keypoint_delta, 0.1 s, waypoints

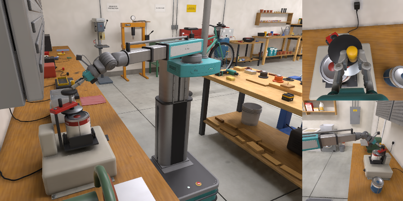R -358 311 974, -78 52 -34, -40 0 92, 16. Camera 699, 0 37 93, 100 0 0

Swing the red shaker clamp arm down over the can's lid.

R535499470499502505502502496
